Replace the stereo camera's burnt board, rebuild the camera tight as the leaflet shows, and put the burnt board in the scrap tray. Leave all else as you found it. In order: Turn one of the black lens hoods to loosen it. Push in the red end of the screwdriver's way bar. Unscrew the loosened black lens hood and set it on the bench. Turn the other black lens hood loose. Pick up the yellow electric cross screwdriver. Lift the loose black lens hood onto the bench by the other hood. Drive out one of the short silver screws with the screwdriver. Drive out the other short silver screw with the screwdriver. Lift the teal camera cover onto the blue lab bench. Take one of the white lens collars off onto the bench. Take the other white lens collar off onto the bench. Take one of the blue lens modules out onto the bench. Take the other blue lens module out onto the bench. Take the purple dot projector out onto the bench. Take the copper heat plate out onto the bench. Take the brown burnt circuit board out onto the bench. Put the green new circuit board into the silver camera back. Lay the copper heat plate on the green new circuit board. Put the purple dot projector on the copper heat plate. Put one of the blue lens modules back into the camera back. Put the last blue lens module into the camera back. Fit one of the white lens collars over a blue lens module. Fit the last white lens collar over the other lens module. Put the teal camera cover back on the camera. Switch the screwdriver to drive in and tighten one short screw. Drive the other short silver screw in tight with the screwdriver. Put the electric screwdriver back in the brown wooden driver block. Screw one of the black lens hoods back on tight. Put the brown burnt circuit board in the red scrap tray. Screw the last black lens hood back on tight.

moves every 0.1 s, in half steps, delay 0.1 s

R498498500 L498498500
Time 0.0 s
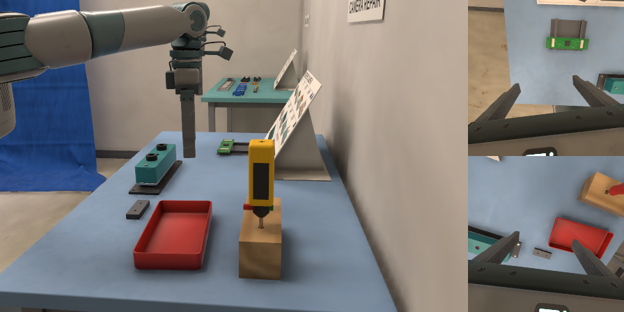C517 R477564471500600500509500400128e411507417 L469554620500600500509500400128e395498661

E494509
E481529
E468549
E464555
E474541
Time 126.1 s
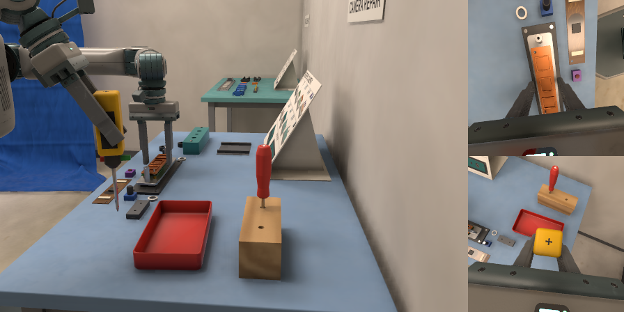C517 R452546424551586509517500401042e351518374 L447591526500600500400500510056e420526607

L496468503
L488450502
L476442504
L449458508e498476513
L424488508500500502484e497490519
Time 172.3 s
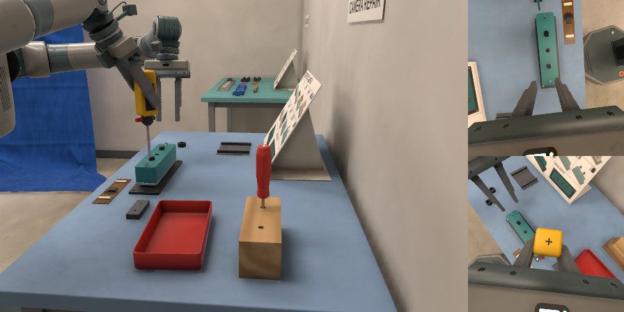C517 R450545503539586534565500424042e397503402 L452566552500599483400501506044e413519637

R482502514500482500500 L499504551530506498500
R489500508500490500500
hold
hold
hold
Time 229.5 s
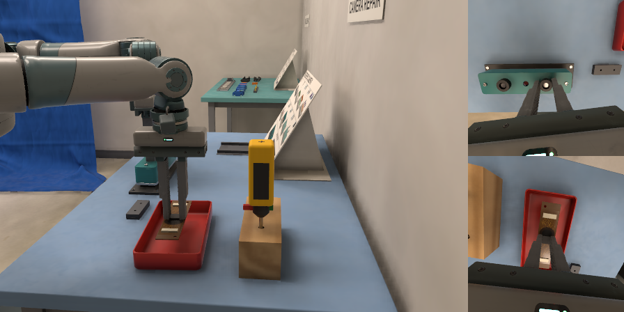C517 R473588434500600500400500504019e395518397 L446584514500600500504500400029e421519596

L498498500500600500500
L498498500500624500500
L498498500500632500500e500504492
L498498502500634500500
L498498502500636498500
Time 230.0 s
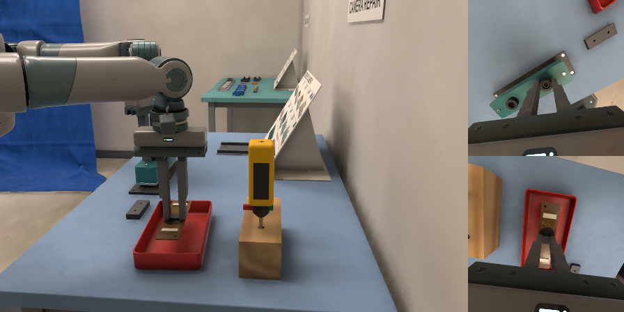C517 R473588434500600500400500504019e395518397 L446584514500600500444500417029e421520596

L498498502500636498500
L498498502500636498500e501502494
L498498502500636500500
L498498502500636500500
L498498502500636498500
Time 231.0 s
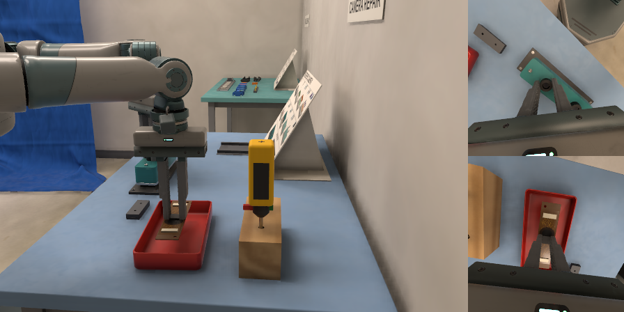C517 R473588434500600500400500504019e395518397 L446584514500600500438500579029e421520596

L498498502500636500500e499498496
L498498500500636498500
L498498500500636498500
L498498500500614498500
L498496500500574500500
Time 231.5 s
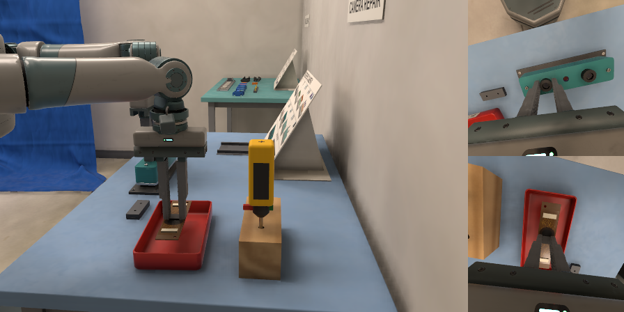C517 R472588434500600500400500504019e395519397 L446584514500600500527500596029e421520595

hold
hold
hold
hold
L498498502498518498500
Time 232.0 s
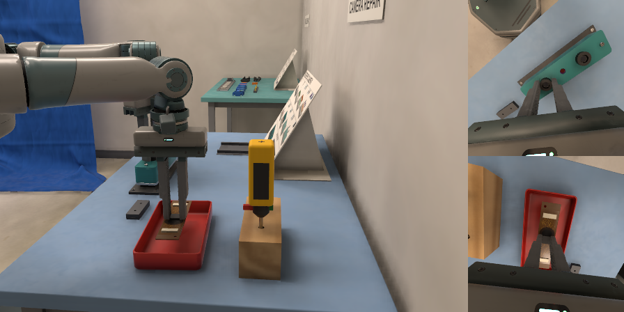C517 R473588434500600500400500504019e395519397 L446584514500600500556500583028e421521595

L498498502498532498500
L498498502500532500500
L496498503500522500500
hold
hold
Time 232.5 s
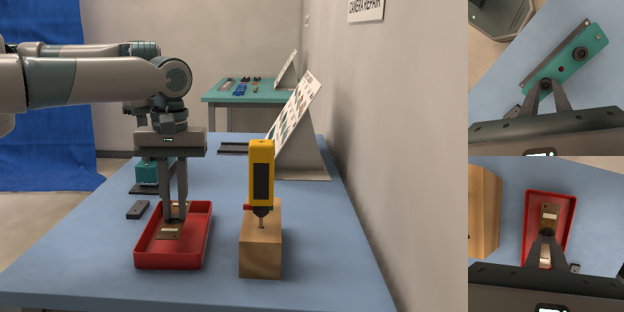C517 R473588434500600500400500504019e395519397 L446584514500600500566500575028e421521595

L496498503500504500500
hold
R498504502 L496498503500504500516
R498518502
R500536500 L498486502
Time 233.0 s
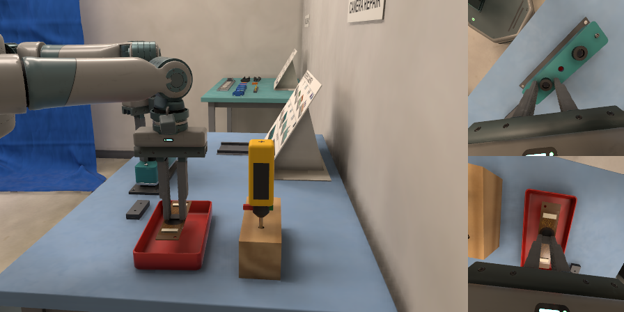C517 R473589434500600500400500504019e395519397 L446584514500600500568500573044e421521596

R500552500 L498468500
R498552500 L499436506
R498542500 L499404516
R496526501 L500390545
L501398579e492440563
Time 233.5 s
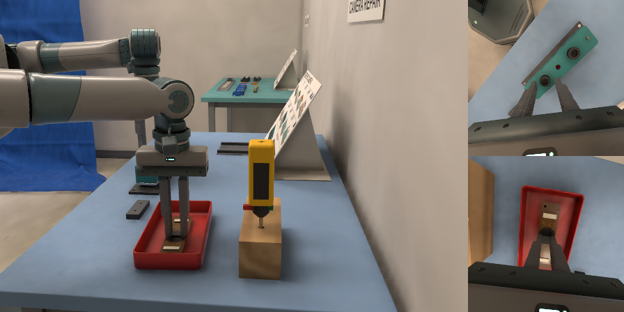C517 R473598433500600500400500504019e396522397 L446574515500600500569500573044e420517596

L501428614
L503458636
L503482646
L504494650
L504498650e471510624
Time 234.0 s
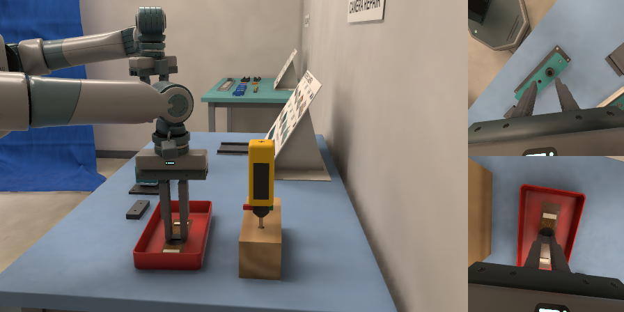C517 R473599434500600500400500504019e396523397 L447562538501600499569500573044e418510615

L504498648e465510619
L504498628e466506600
L501498600
L500498563
L498498535
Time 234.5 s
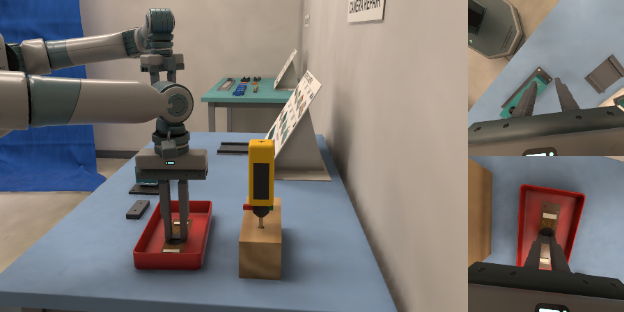C517 R473599434500600500400500504019e395523397 L448562564500600499569500573044e412511638

L499498515
hold
R498496502
hold
R498496502500498500515
hold
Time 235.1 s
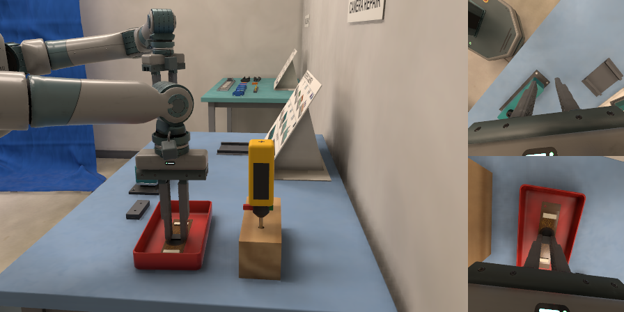C517 R473599434500600500400500504019e396523397 L448562567500600500569500573044e410512641

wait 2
R498494502
R498484502
R498468502
R494438501
R488412502
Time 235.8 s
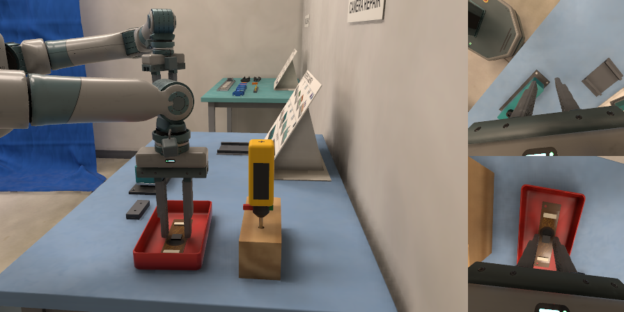C517 R473598434500600500400500503034e396522397 L448562566500600500569500573044e410511641

R472394503
R454390507
R436394508
R429400509e465464476
R436418506e468468480
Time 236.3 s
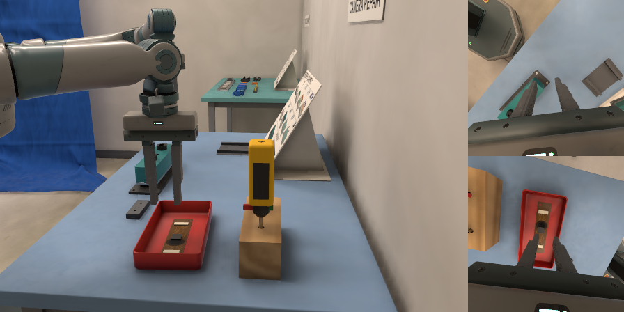C517 R467579434501600500400501503034e391516394 L448562566500600500569500573044e410511641

R450438505
R468462504
hold
hold
hold
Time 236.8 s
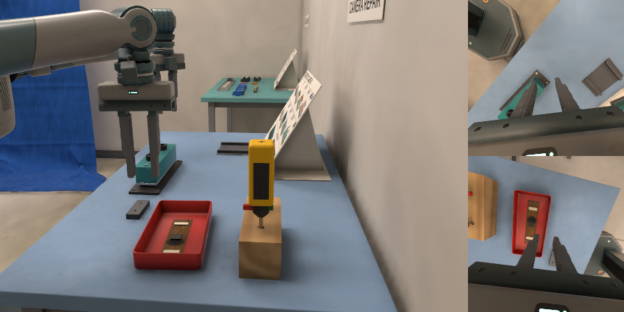C517 R458567435501600500400501503034e386511391 L448562567500600500569500573044e410512641

hold
hold
hold
hold
hold
